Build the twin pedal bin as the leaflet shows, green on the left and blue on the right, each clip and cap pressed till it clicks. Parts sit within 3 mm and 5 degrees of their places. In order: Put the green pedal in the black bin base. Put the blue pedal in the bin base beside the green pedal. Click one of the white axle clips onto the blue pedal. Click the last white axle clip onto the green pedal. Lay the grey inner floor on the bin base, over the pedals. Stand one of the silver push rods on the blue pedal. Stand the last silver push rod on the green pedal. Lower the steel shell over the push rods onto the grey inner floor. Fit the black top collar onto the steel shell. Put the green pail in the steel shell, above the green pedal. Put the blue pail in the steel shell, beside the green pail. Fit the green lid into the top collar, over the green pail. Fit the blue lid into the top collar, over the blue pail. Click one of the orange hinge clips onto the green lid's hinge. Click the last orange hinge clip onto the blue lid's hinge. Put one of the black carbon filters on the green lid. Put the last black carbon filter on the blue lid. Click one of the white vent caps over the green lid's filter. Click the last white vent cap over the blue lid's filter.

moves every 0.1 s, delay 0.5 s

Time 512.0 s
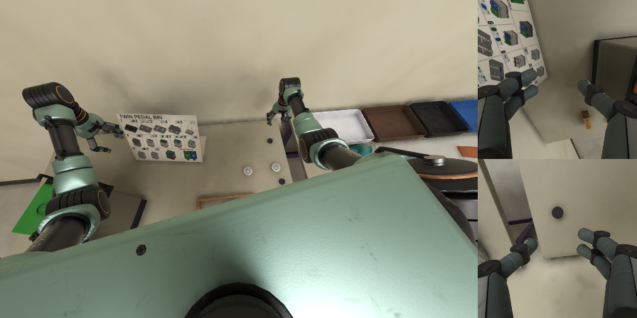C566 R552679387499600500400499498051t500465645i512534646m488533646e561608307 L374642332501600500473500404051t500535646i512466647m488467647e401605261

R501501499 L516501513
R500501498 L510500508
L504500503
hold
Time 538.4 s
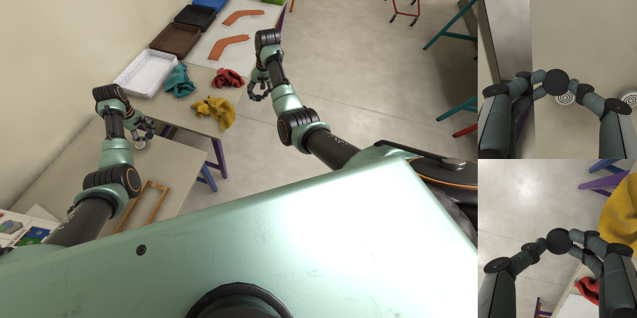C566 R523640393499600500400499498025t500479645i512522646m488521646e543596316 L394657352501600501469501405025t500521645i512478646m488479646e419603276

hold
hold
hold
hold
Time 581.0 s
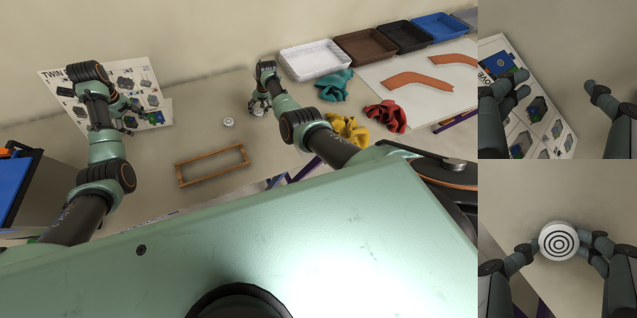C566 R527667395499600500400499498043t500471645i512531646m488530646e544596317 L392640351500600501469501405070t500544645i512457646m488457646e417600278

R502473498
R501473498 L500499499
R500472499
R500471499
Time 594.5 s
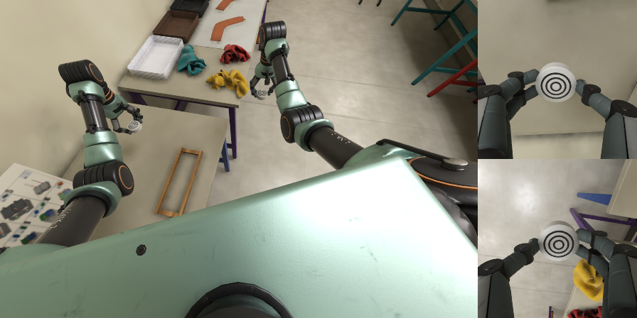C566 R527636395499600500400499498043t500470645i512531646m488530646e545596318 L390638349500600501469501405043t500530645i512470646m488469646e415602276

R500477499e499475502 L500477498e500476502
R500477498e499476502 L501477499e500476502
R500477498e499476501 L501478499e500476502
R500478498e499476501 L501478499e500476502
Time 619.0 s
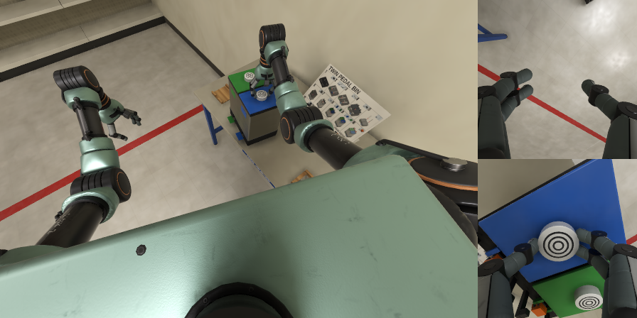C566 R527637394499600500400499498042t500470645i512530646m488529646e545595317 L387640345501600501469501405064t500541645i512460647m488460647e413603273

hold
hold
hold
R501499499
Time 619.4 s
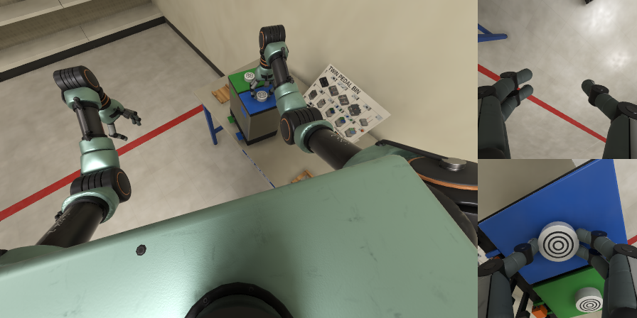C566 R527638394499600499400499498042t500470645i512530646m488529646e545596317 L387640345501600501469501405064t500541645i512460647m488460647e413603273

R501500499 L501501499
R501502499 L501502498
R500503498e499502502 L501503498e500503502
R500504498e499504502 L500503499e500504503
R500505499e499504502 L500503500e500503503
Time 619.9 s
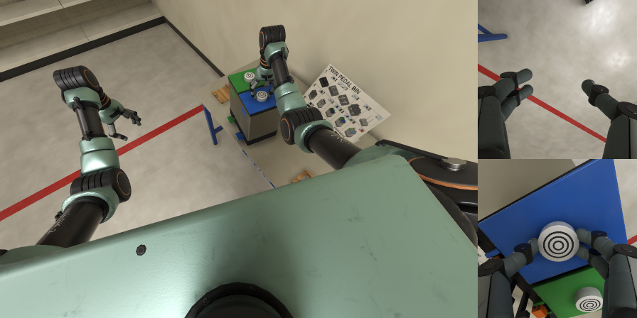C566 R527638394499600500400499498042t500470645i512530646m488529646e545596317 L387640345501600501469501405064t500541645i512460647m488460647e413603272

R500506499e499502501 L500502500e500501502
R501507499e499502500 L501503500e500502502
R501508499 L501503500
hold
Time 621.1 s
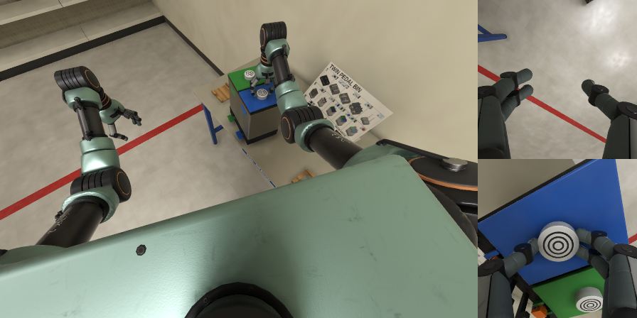C566 R527636395499600500400499498042t500470645i512530646m488529645e545595318 L387640345501600501469501405064t500541645i512460647m488460647e413603273

L500494499
R501496498
hold
hold
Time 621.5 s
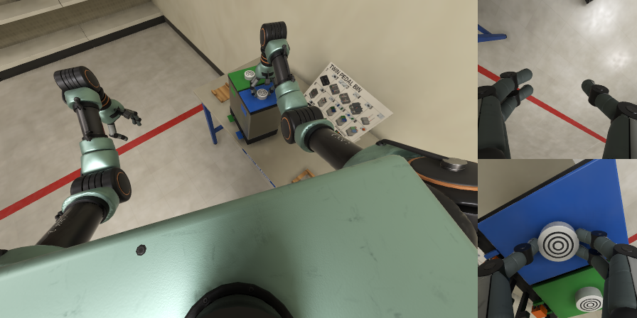C566 R527636395499600500400499498042t500470645i512530646m488529645e545595318 L387640345501600501469501405064t500541645i512460647m488460647e413603273

R500498499
hold
L501500499
R500500498 L501501499
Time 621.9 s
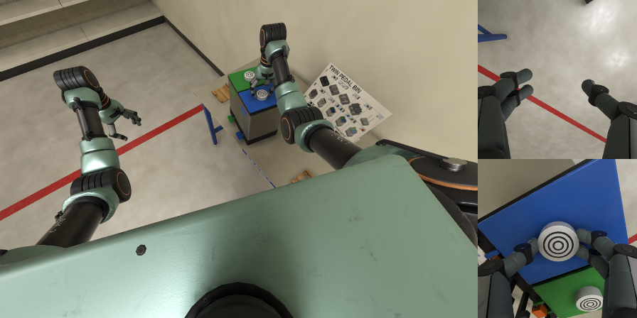C566 R527636394499600500400499498042t500470645i512530646m488529646e545596317 L387640345501600501469501405064t500541645i512460647m488460647e413603272

R500501498e499500502 L501502499e500501502
hold
hold
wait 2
Rt500514496i500490498m500490498
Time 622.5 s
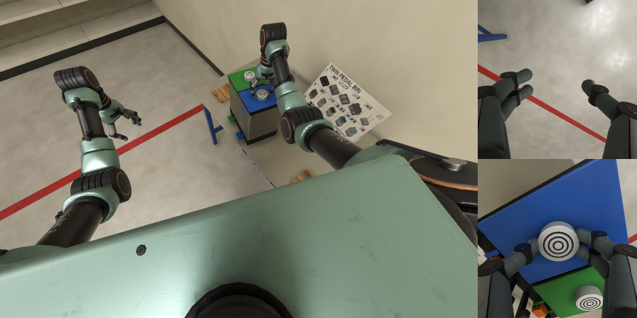C566 R527636394498600500400498498042t500470645i512530646m488529646e545596317 L387640345501600501469501405064t500541645i512460647m488460647e413603272

Rt500503500i500497500m500497500
Rt500499500i500501500m500501500
R501500499t500498500i500502500m500502500
Rt500497500i500503500m500503500
Rt500495500i500505500m500505500
Rt500492500i500509500m500509500
Ri500506501m500507501
L500499498
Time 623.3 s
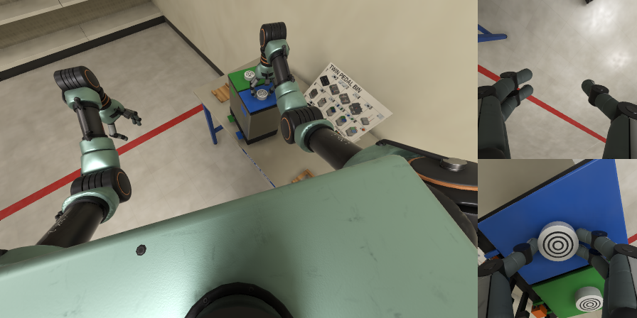C566 R527636394499600500400499498046t500468646i512531646m488531646e545596317 L388640345501600501469501405064t500541645i512460647m488460647e413603273

hold
hold
hold
hold
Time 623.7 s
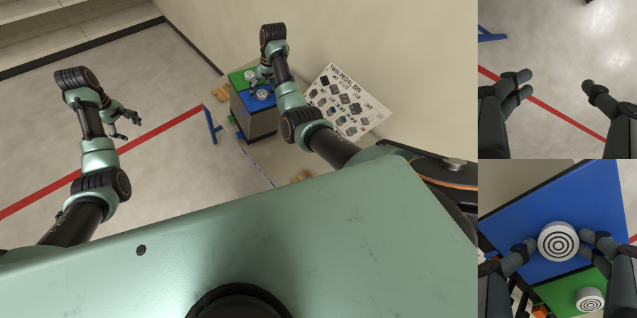C566 R527636395499600500400499498059t500462646i512538646m488537646e545596317 L387640345501600501469501405064t500541645i512460647m488460647e413603272

hold
R500497498 L501498499
R500492498e499491502 L501492499e500492502
R501484498e499483502 L501484499e500483502
R501477499e499476502 L500476499e500476502
R501472498e499474503 L500472498e499475503
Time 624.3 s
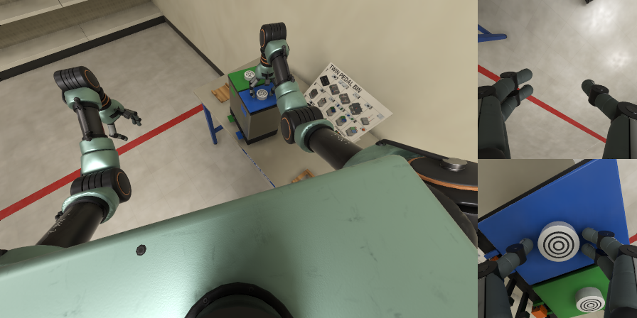C566 R527636395499600500400499498064t500459645i512540647m488540647e545596317 L387640345501600501469501405064t500541645i512460647m488460647e413603272

R500473498e499474503 L500473498e499475503
R500476499e499475502 L501476498e500476502
R500479499e499476502 L501480499e501477502
R501485499e500478501 L501485499e501479501
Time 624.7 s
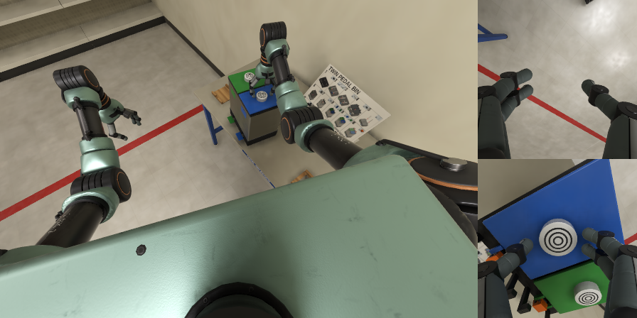C566 R527636394499600500400499498064t500459645i512540647m488540647e545597317 L388640345501600501469501405064t500541645i512460647m488460647e413604272

R501493498
hold
hold
hold
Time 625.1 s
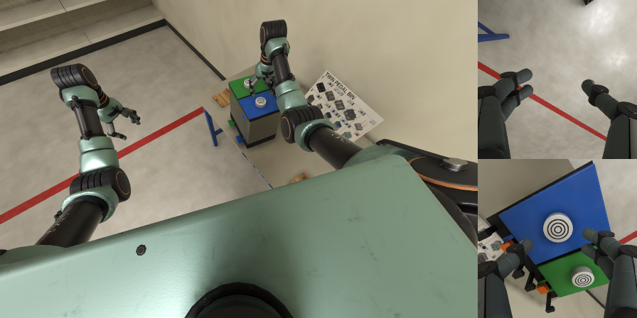C566 R527634395499600500400499498064t500459645i512540647m488540647e545596318 L387638345501600501469501405064t500541645i512460647m488460647e413604273

hold
B499500500
B491500500
B479500500
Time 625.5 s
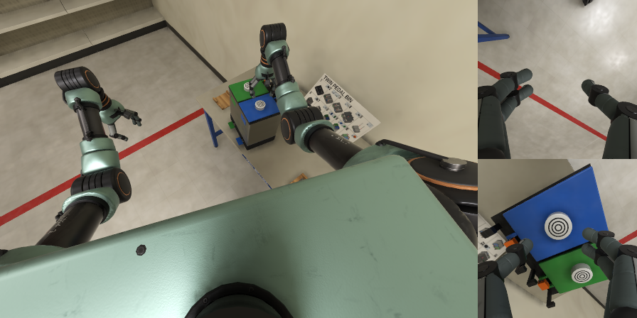C566 R527636394499600500400499498064t500459645i512540647m488540647e545596317 L387640345501600501469501405064t500541645i512460647m488460647e413603272

B466500500
B454500500
B445500500
B438500501
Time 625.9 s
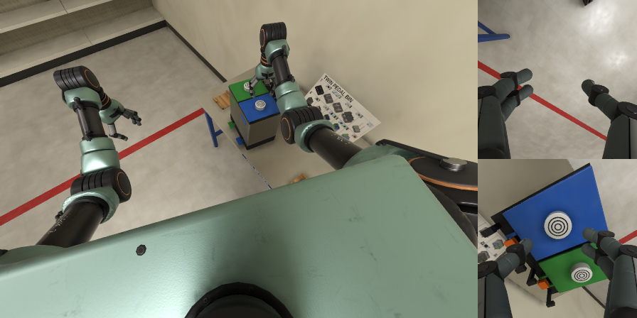C566 R527636394499600500400499498064t500459645i512540647m488540647e545596317 L388640345501600501469501405064t500541645i512460647m488460647e413603272

B434500501
B434500500
B436500500
B441500500
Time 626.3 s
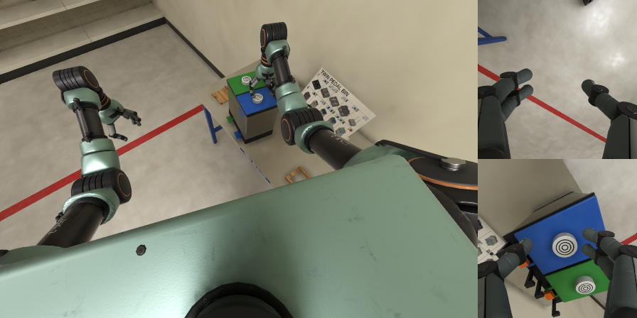C566 R528636393499600500400499498064t500459645i512540647m488540647e546596315 L388640343501600501469501405064t500541645i512460647m488460647e414603270

B450500500
B459500500
B471500501
B484500500
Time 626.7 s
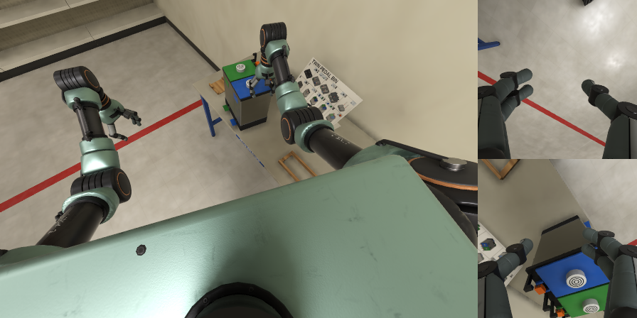C566 R527636395499600500400499498064t500459645i512540647m488540647e544596321 L387640345501600501469501405064t500541645i512460647m488460647e412603276

hold
hold
hold
hold
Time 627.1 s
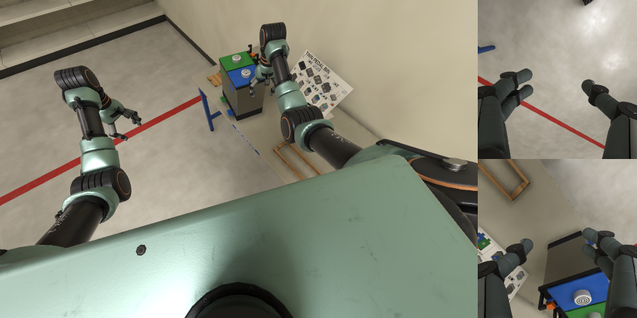C566 R527636396499600501400499498064t500459645i512540647m488540647e544595321 L387639346501600501469501405064t500541645i512460647m488460647e412603276

hold
hold
hold
hold
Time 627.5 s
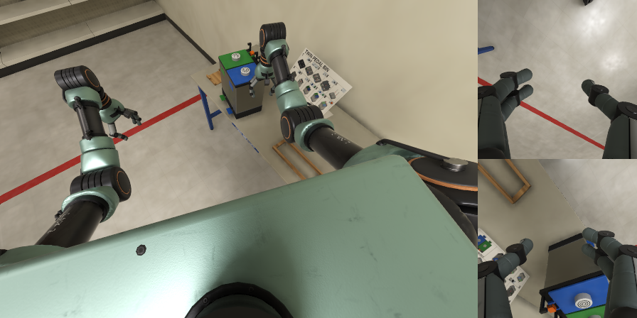C566 R527637395499600500400499498064t500459645i512540647m488540647e545595317 L388640345501600500469501405064t500541645i512460647m488460647e413602272

hold
R500500500 L500500500
hold
hold
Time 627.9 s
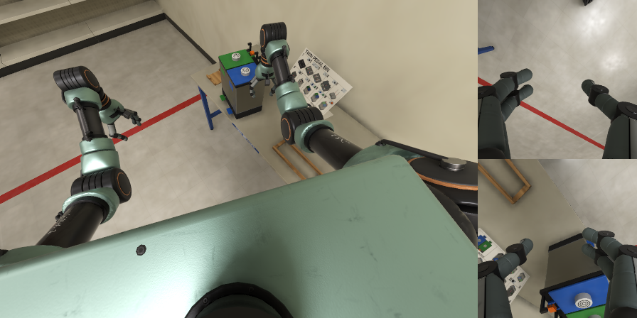C566 R527636394499600500400499498064t500459645i512540647m488540647e545596318 L388640345501600501469501405064t500541645i512460647m488460647e413603273

hold
hold
hold
hold
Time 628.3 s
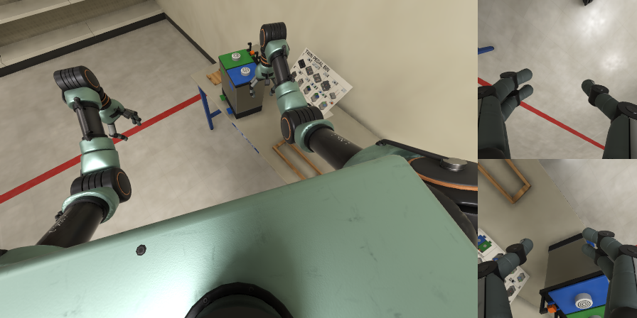C566 R527636394499600500400499498064t500459645i512540647m488540647e545596317 L388640344501600501469501405064t500541645i512460647m488460647e413603272

hold
hold
hold
hold
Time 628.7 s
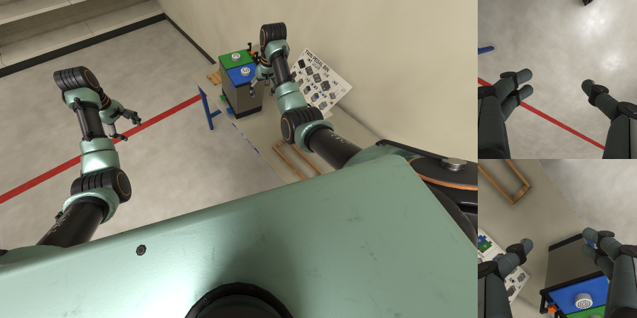C566 R527636394499600500400499498064t500459645i512540647m488540647e545596317 L387640345501600501469501405064t500541645i512460647m488460647e413603272

hold
hold
hold
hold
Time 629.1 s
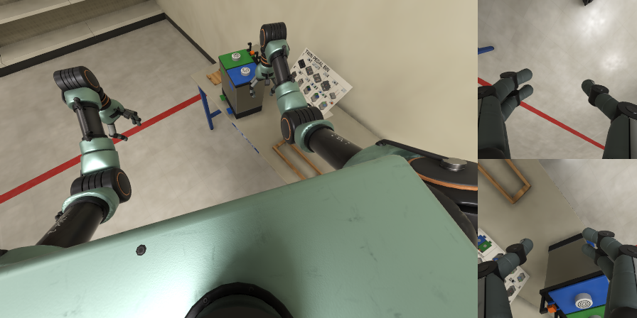C566 R527636394499600500400499498064t500459645i512540647m488540647e545596317 L387640345501600501469501405064t500541645i512460647m488460647e413603272

hold
hold
hold
hold
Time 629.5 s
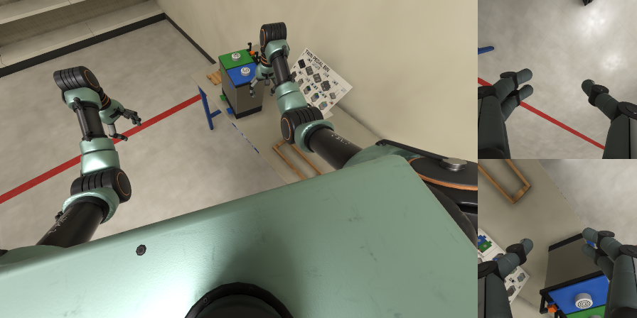C566 R527636394499600500400499498064t500459645i512540647m488540647e545596317 L387640345501600501469501405064t500541645i512460647m488460647e413603272

done
